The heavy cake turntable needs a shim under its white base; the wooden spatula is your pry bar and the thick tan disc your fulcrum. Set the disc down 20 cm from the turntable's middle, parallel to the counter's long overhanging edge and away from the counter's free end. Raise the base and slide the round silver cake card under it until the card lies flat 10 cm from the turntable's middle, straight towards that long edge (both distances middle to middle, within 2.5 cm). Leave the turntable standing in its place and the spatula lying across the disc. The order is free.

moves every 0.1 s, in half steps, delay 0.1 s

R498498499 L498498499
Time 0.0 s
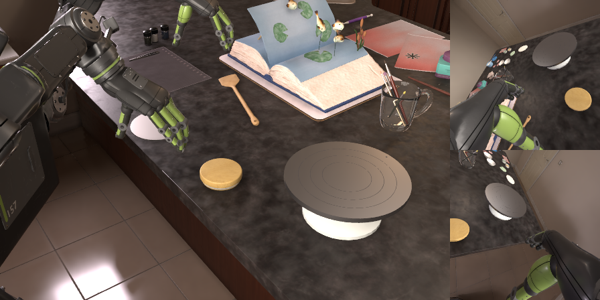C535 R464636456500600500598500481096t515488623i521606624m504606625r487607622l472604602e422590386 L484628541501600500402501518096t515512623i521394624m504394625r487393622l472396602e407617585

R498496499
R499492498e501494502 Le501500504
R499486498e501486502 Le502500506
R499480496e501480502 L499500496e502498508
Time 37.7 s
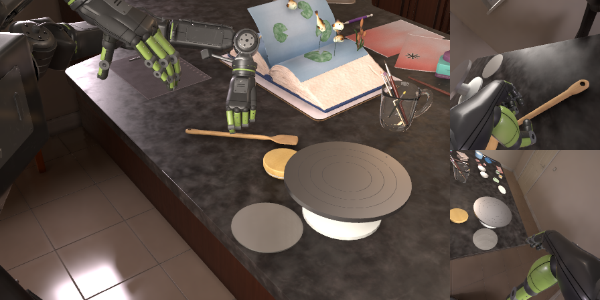C535 R464600445501600500599499483096t515488623i521606624m504606625r487607622l472604602e418562375 L503692552500600500514500599016t517475606i517431608m507457574r490460566l478461560e437635579

R514544511501492496500 L488494501500436500500
R516548512501490496500 L490494501499432498500
R518550513500490494500 L490494501499432498500
R520554513500490494500 L488494501500432500500
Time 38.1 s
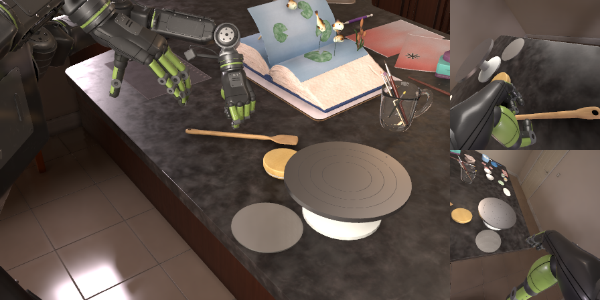C535 R467610448504600500599496490096t515488623i521606624m504606625r487607622l472604602e423566375 L501690553500600500469500595016t517475606i517432608m507457574r490460566l478461560e424628587

R520554513501490496500 L487494500500432500500
R518554511501490496500e523518506 L489494499500434500500
R518552511500490494500 L488494501500436500500
R518548511500490494500 L488494501499438498500
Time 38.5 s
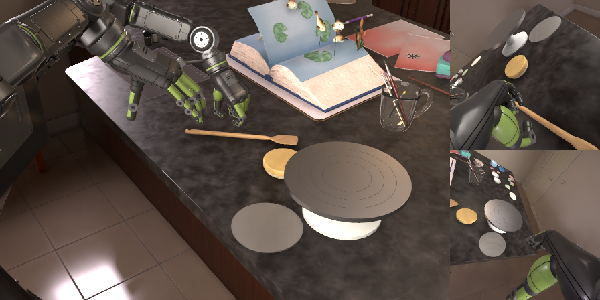C535 R473622451508600501600492498096t515488623i521606624m504606625r487607622l472604602e428570376 L500689553499600500426499567016t517475606i517432608m507457574r490460566l478461560e413621591

R516548512501492496500 L489494499499438498500
R516548512503492495500 L489494497500438500500
R518550513502490493500 L491494498500438500500
R520552513500490494500 L490494501500434500500
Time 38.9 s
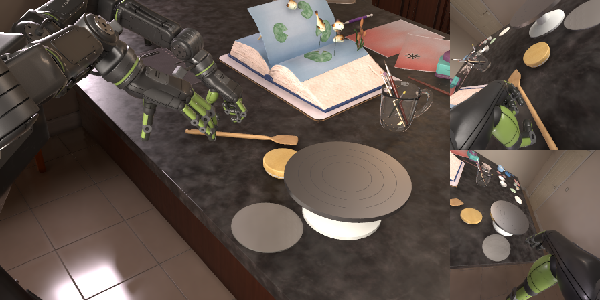C535 R478635455512599502599488506096t515488623i521606624m504606625r487607622l472604602e435577378 L497689553500600500402500521016t517475606i517432608m507457574r490460566l478461560e408617592

R520554513501490496500 L490494501500430500500
R518554513501490496500 L490494501500430500500
R518554513500490494500 L490494501500432500500
R520552513500490494500 L490494501500432500500
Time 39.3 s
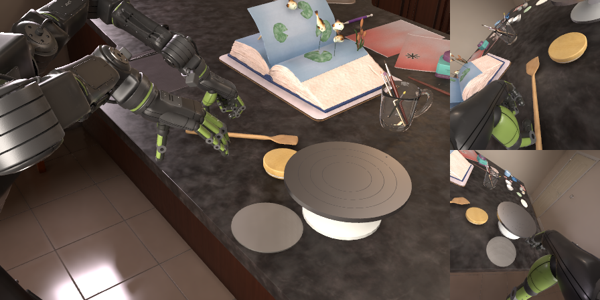C535 R482646458515599503598485512096t515488623i521606624m504606625r487607622l472604602e439583379 L496688554500600500403500476016t517475606i517432608m507457574r490460566l478461560e411619592

R520550513502490493500 L489496499501432502500
R518552513502490493500 L489496499502432501500
R516548512501492496500 L490494501502432501500
R513540509501492496500 L490494501501432502500
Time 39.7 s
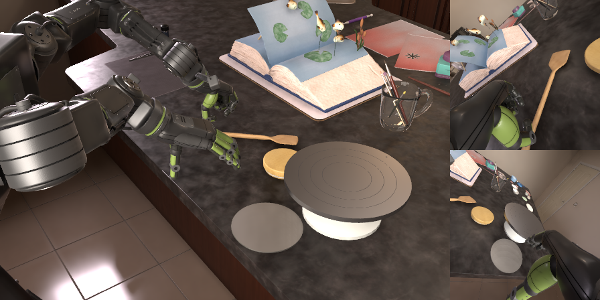C535 R487658462519598505596480520096t515488623i521606624m504606625r487607622l472604602e444591382 L494687554501600500428500431016t517475606i517432608m507457574r490460566l478461560e419626589

R510532507501494496500 L487496500501436502500e548522478
R508526506501496498500 L489496499501444502500e543518477
R505518503499496498500 L491496498501458502500
R502512501 L493498498501472502500
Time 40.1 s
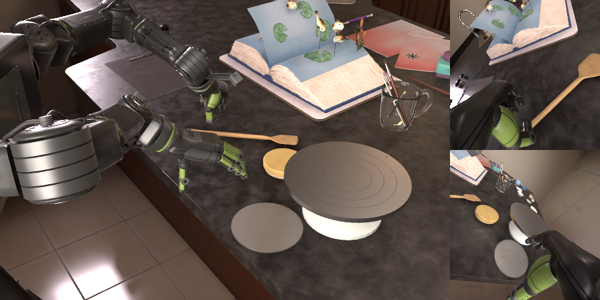C535 R491666464521598506594478524096t515488623i521606624m504606625r487607622l472604602e446597383 L492686555501600500468500405016t517475606i517432608m507457574r490460566l478461560e429631585

R501504502501498498500 L496498499501484502500
hold
hold
hold
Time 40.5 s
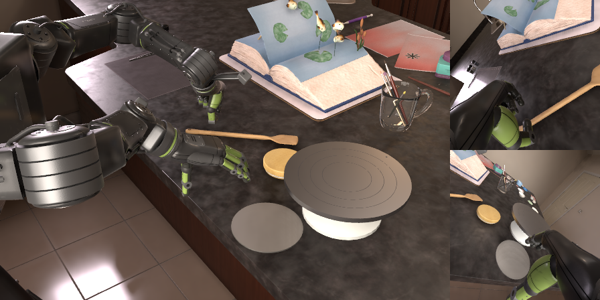C535 R492668465522597506594477526096t515488623i521606624m504606625r487607622l472604602e447599384 L491686555500600500482500402016t517475606i517432608m507457574r490460566l478461560e431633583

hold
hold
L498496501
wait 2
L498500499
L499508498499498498500
